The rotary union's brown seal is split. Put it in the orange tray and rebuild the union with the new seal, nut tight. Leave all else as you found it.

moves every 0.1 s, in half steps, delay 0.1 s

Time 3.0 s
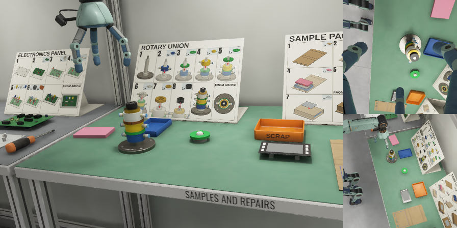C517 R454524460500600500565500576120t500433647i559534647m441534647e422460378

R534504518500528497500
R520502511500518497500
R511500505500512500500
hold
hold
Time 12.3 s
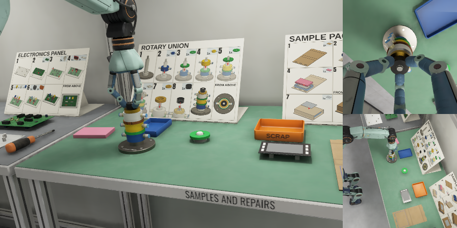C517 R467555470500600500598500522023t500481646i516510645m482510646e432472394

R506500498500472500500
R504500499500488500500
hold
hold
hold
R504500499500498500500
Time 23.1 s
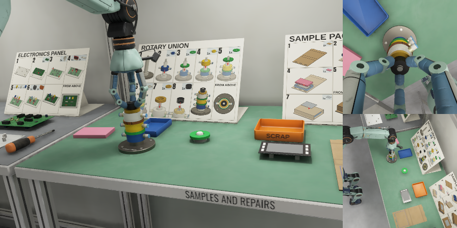C517 R468555470501600500504500400023t500481646i516510646m481510646e432472394

R500490497501410502500
R500490497500408500500
R500490497500408500500
R500490497500406500500i457473451m549475449
R503490498500408500500
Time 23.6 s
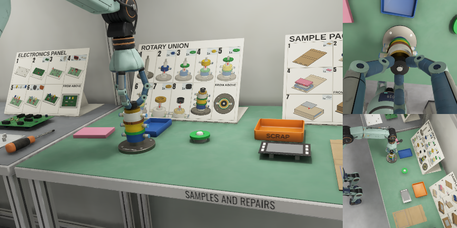C517 R468554471500600500582500443023t500481646i515510646m481509646e432472394

R503492498500408500500
R503492498500408500500
R503492498500408500500
R503492498500406500500
R506492498500408500500
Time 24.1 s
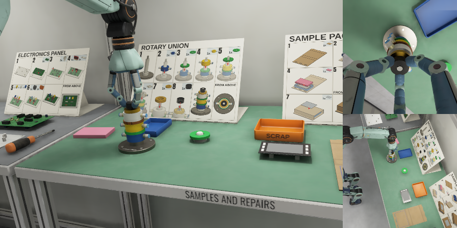C517 R467554470500600500599500517023t500481646i516510646m481510646e432472394

R506492498500408500500
R507492500500412500500
R507492500500418500500m547474450
R507492500500438500500
R506492501502460499500t499541468i454476450m545473451
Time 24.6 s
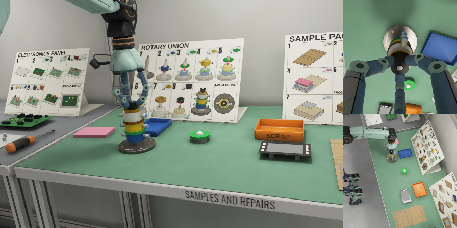C517 R467554470500600500554501584023t500481646i517508646m483511646e432472394

R504492502502480499500
hold
hold
R504492502500488500500
R504492502500472500500
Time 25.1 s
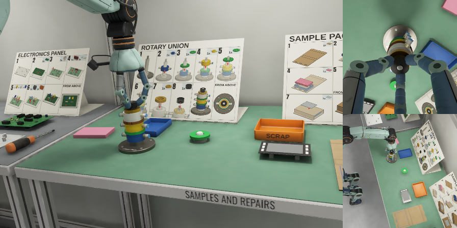C517 R467554470500600500537500593023t500481646i518508646m484511646e432471394

R504494502500452500500
R503494500502432499500
R503494500502418499500
R503494500500414500500i453477450m544472452
R503494500500412500500
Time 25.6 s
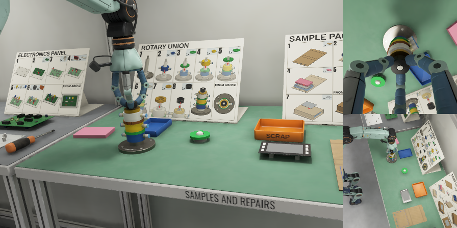C517 R467554470500600500487500599023t500481646i518508646m484511646e432471393

R503494500500410500500
R502494503500410500500
R502494503500412500500
R502494503502412499500
R501492502502410499500
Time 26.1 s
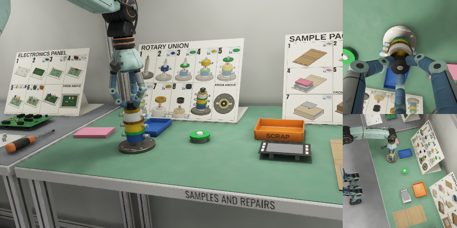C517 R468554470500600499418500557023t500481646i517509646m483511646e432472394

R501492502500410500500
R501494502500410500500
R501494502500410500500m545471451
R501492502500412500500
R501494502500414500500
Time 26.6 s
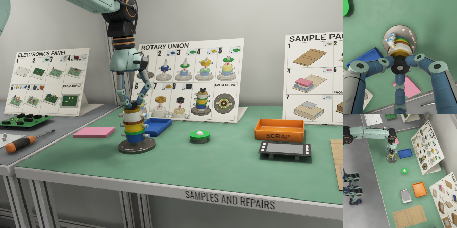C517 R468554470500600499403500477023t500481645i517510646m482511646e432472394

R501494502502422499500
R500494500502442499500
R498494501500462500500
R498492501500482500500t500540469m548474450
R498492501500494500500
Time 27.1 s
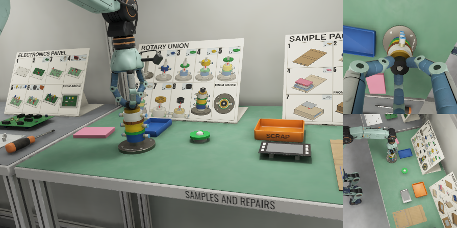C517 R468554470500600500434500425023t500481645i514512646m480508647e432471394

Ri457472450m549475449
hold
hold
R497494500t500523487i473483480m531484480
R497496500t500501500i499500500m500499500
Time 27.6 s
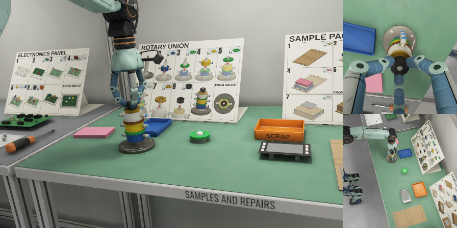C517 R468554470500600500436499423023t500481645i515511646m481509647e432471394

R497498500t500498500i501502500m498500500
R496500501t500496500i502502500m497501500
Rt500493499i507504499m494504499
R498502501500502500500t500492500i508503500m495504500
R500502500500516500500t500495501i507502500m497504500
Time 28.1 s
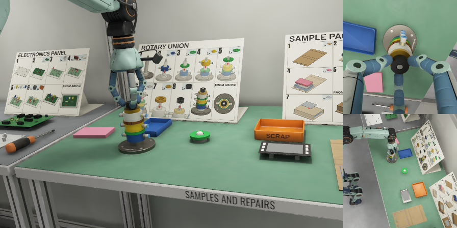C517 R467554470500600500436500423032t500476646i519514646m477511647e432471393

R500502500500534500500i503500500m500502500
R500500500500560500500
R502500499500584500500i500499500
R502500499500598500500
R500500500500604500500
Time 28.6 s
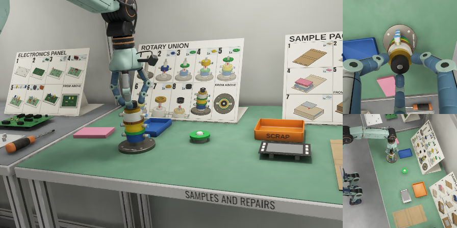C517 R467554470500600500410500457042t500471647i525515646m474514647e432471393

R500500500500604500500
R500500500500606500500
R500500500500606500500
R500500500498606501500
R500500500498606501500
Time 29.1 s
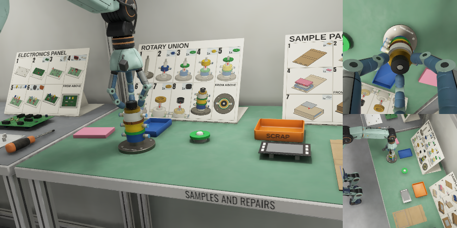C517 R467554470500600500420500560042t500471647i525514646m474514647e432471393

R500500500500606500500
R500500500500606500500
R500500500500606500500
R500500500500606500500
R500500500500606500500
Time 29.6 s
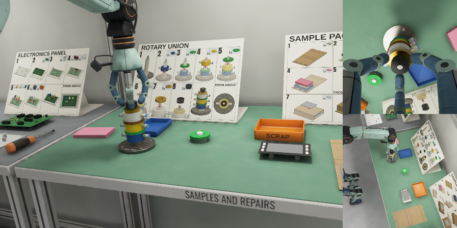C517 R468554470500600500496500600042t500471647i525514646m474514647e432471394

R500500500500606500500
R500500500500604500500
R501500502500606500500
R502500499500608500500
R502500499500606500500
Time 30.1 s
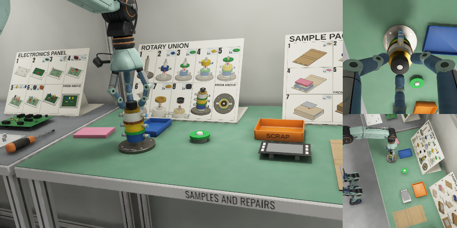C517 R468554470500600500582500558042t500471647i525514646m474514647e432472394

R500498500500606500500
R500498500499606498500
R500500500499606498500
R498500501502606499500
R498500501502604499500
